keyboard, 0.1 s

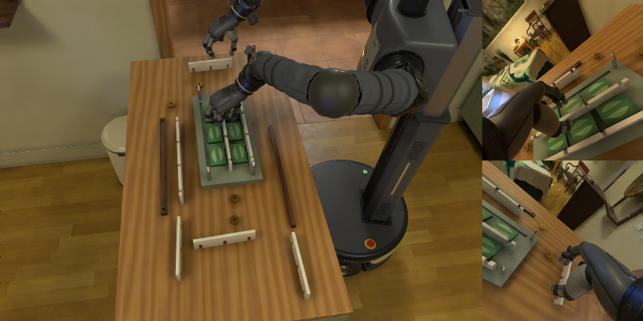R -64 808 1080, 0 100 0, -99 0 -14, 48, tips 15 15 124, 23 78 125, 6 78 126, -10 40 66, -21 39 60. L -50 836 806, 0 100 0, 99 0 14, 32, tips 15 -23 124, 24 -70 126, 6 -70 126, -10 -40 66, -22 -39 60. Base. Camera 930, 0 79 61, 100 0 0

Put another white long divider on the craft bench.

L> f11 w1 x9 index 0 1 0 middle 0 1 1
